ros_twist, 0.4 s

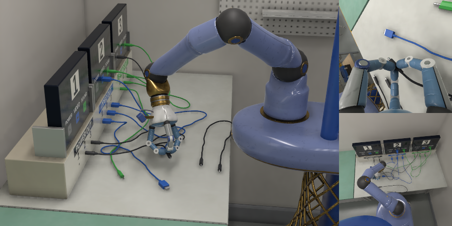R 422 219 856, -22 50 -84, 34 -76 -55, 7, tips 0 -10 128, 11 4 132, -12 4 132. Base. Camera 265 1606 1645, 10 -90 -42, -99 -11 1

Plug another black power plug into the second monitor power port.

twist: {linear: {x: -0.010, y: -0.114, z: 0.073}, angular: {x: 0.08, y: 0.02, z: -0.69}}
gripper: {position: 0.000}
thumb: {thumb_x: 0.000, thumb_y: 0.003, thumb_z: 0.001}
index: {index_x: -0.009, index_y: -0.003, index_z: -0.008}
middle: {middle_x: 0.008, middle_y: -0.004, middle_z: -0.008}
cmd_vel: {linear: {x: 0.000, y: 0.000}, angular: {z: 0.000}}
